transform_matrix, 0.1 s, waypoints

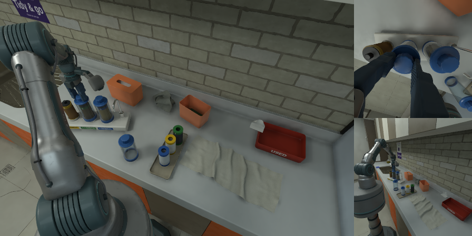R 408 530 212, -1 -1 -100, 26 -97 0, 40. Base. Camera 49 -263 901, 56 33 -76, 53 -85 1
matrix: 0.966 0.259 -0.007 0.408 0.259 -0.966 -0.006 0.530 -0.008 0.004 -1.000 0.212; gripper: 0.040
base: 0.000 0.000 0.000

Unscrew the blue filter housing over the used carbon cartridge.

matrix: 0.838 0.545 0.000 0.413 0.545 -0.838 -0.002 0.533 -0.001 0.002 -1.000 0.214; gripper: 0.031
